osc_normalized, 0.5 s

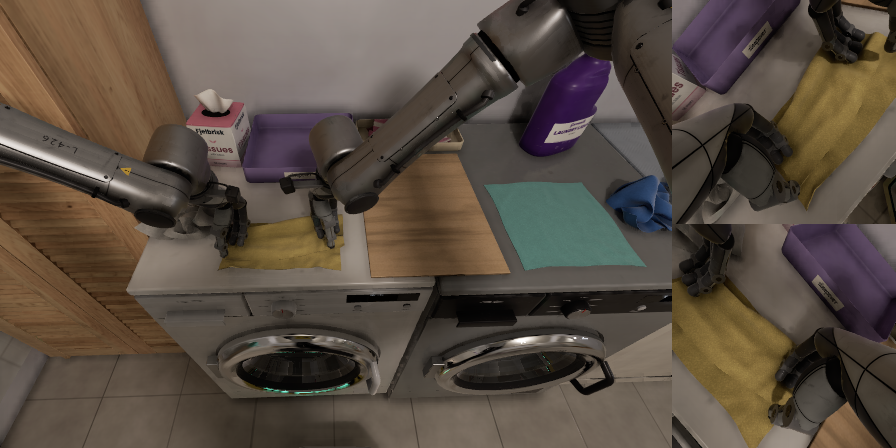R 556 20 25, -37 -11 -92, 88 27 -39, 30, tips 15 28 134, 25 74 135, 6 74 135, -11 75 131. L 534 214 25, -38 10 -92, -89 23 39, 31, tips 15 -27 134, 25 -75 135, 6 -74 136, -12 -75 131. Base. Head 0 49. Camera 133 1 551, 66 0 -75, 0 -100 0

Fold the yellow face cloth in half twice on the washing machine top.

[-0.037, -0.011, -0.020, 0.053, -0.255, -0.098, 0.18, -0.003, -0.022, 0.000, -0.007, 0.030, -0.006, 0.000, 0.019, 0.000, 0.000, 0.017, 0.000, -0.031, -0.008, -0.024, -0.058, -0.246, 0.075, 0.34, 0.000, 0.000, 0.000, -0.006, 0.001, 0.000, 0.006, -0.006, 0.003, 0.000, 0.000, 0.000, 0.000, 0.000, 0.000, 0.000, 0.000]
